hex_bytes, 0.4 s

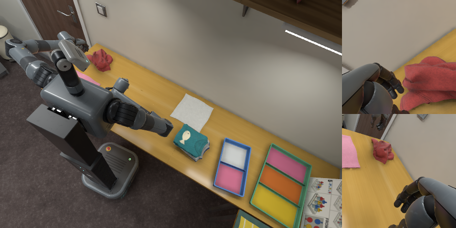R -211 1111 812, 0 100 0, -10 0 99, 34, tips 17 22 124, 26 72 124, 6 72 124, -15 72 121. L -568 1163 1205, 0 100 0, -41 0 -91, 33, tips 17 -22 124, 26 -72 125, 6 -72 125, -15 -72 121. Base. Camera 2115, 10 86 50, 99 -11 0

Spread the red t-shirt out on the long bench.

800800800800800800A628008008008008008008008008008008008007E572A90C7FE805849A58800800800800800800800800800800800800800800800
